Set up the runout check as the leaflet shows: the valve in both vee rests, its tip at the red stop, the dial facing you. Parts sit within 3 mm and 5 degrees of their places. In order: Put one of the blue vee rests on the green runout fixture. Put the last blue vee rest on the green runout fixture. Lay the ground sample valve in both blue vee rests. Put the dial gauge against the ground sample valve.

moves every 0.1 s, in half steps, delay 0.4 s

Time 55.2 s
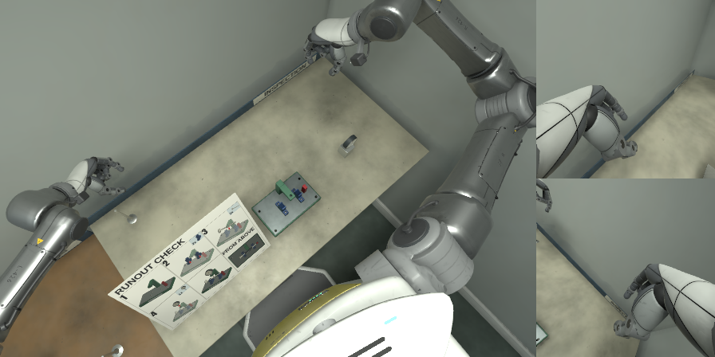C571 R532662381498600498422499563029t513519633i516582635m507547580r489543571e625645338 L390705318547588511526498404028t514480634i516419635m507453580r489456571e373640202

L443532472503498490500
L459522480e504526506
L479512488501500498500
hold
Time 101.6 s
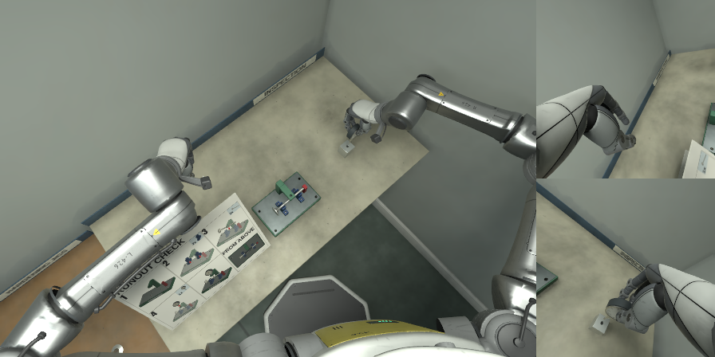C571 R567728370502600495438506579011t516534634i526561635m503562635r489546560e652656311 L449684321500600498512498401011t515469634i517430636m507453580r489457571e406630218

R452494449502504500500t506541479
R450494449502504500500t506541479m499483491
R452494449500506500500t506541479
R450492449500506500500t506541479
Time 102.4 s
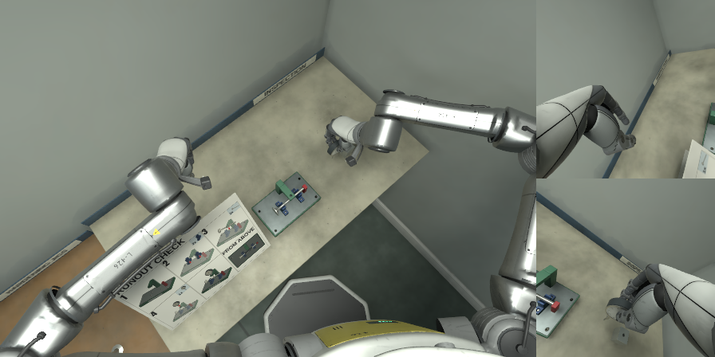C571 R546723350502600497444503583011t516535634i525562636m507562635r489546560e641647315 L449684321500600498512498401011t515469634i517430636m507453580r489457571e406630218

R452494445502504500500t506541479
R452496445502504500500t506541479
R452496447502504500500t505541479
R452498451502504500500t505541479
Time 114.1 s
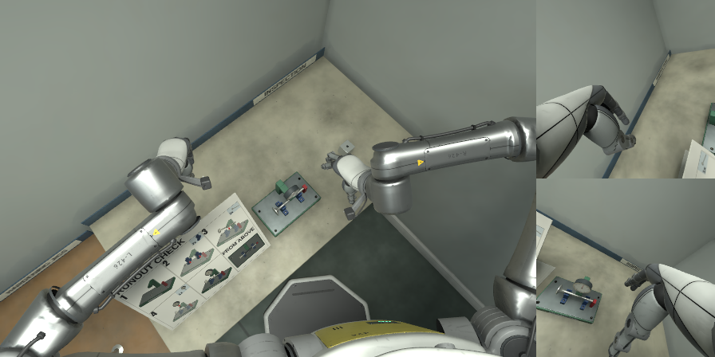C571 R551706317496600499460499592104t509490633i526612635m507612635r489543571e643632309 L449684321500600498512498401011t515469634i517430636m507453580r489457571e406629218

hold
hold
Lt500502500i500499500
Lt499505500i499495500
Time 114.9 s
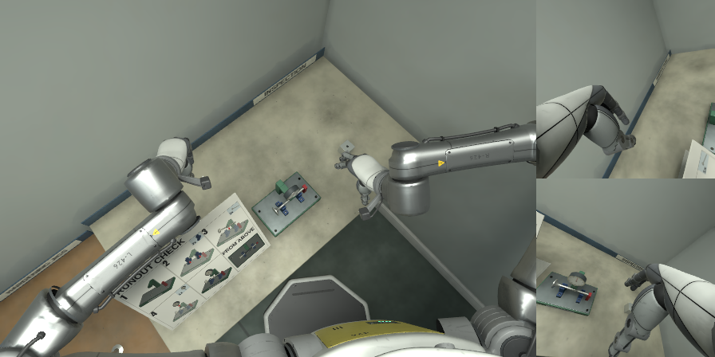C571 R555705316497600499462500592104t509490633i526612635m507612635r489543571e647631307 L449684321500600498512498401015t515472634i516427636m507453580r489457571e406629218

Lt498511500i500489500
Lt498511500i500489500
Lt498511499i500489500
Lt498511499i500489500
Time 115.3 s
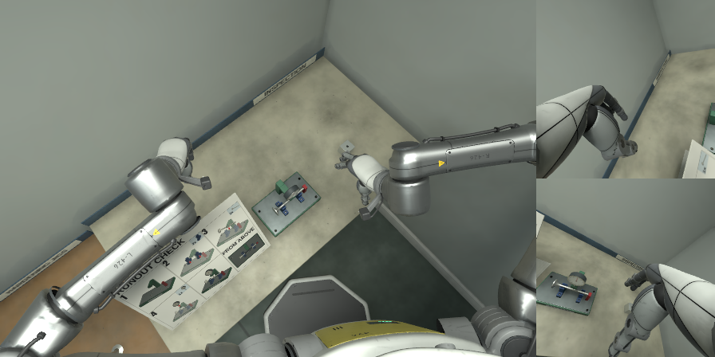C571 R555705316497600499462500592104t509490633i526612635m507612635r489543571e647631307 L449684321500600498512498401035t513485635i516414636m507453580r489457571e406629218

Lt498511500i500489500
Lt498511500i500489500
Lt498510499i500491498
hold
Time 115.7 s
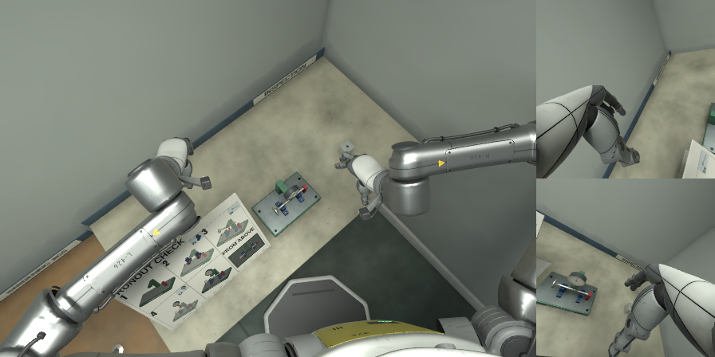C571 R555705316497600499462500592104t509490633i526612635m507612635r489543571e647631307 L449684321500600498512498401056t511498634i516399636m507453580r489457571e406629218

hold
hold
hold
hold
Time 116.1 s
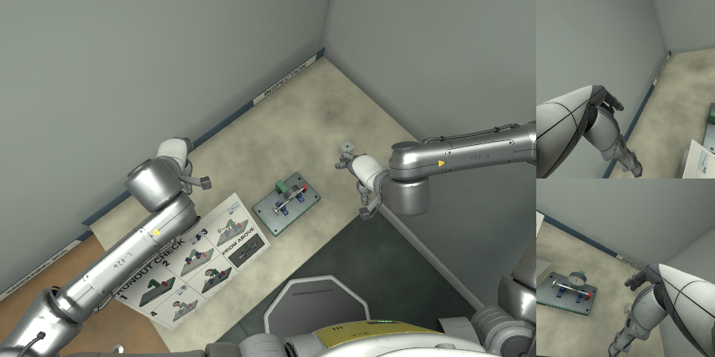C571 R555705316497600499462500592104t509490633i526612635m507612635r489543571e647631307 L449684321500600498512498401071t509509633i516392635m507453580r489457571e406629218

hold
hold
L504498498
L508496497
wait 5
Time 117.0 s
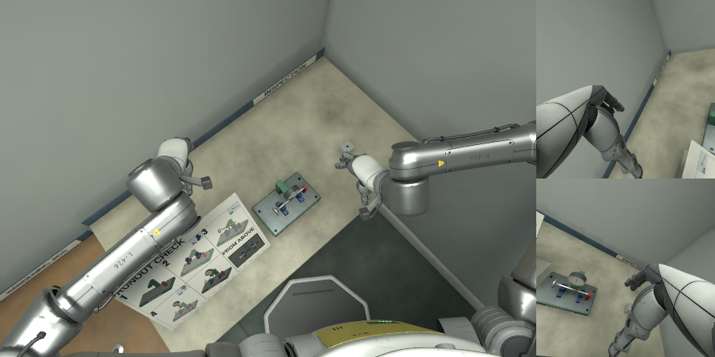C571 R555705316497600499462500592104t509490633i526612635m507612635r489543571e647631307 L450683321500600498512498401071t509510633i516393636m507453580r489457571e406629219

hold
hold
hold
hold
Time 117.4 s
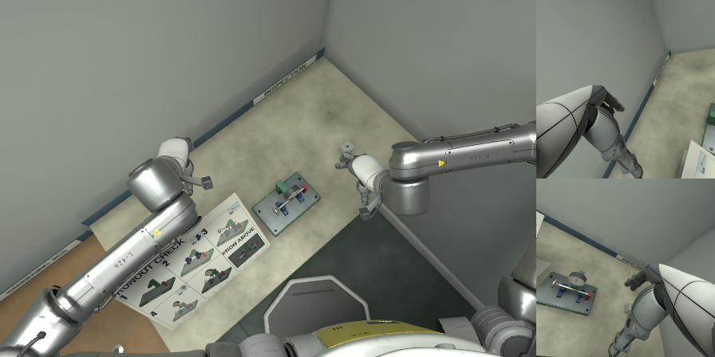C571 R555705316497600499462500592104t509490633i526612635m507612635r489543571e647631307 L450683321500600498512498401071t509510633i516393636m507453580r489457571e406629219

hold
hold
hold
hold
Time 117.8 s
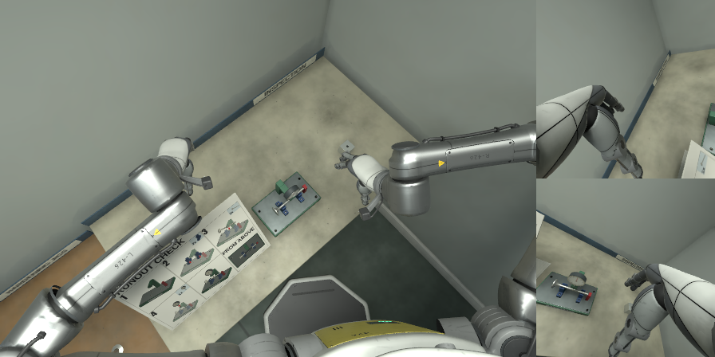C571 R555705316497600499462500592104t509490633i526612635m507612635r489543571e647631307 L450683321500600498512498401071t509510633i516393636m507453580r489457571e406629219

done
